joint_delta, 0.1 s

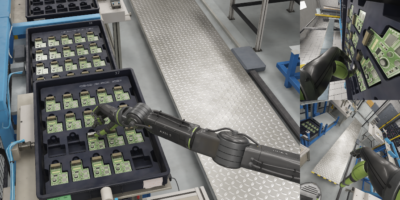R joints 146 15 -90 94 -71 94 -100, 361 22 268, 0 0 -100, 100 0 0, 96, tips 15 -12 123, 21 106 124, 4 106 125, -13 107 122, -28 104 102. L joints -66 116 42 26 122 -27 -59, 509 845 57, 8 72 -69, -99 0 -12, 12, tips 15 -27 125, 15 -66 125, 7 -43 74, -10 -40 66, -21 -39 59. Torso joints 472. Camera -582 899 1018, 77 -17 -61, -23 -97 -1

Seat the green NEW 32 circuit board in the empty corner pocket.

L498497497507498507505499t500500500i500500500m500500500r500500500l500500500
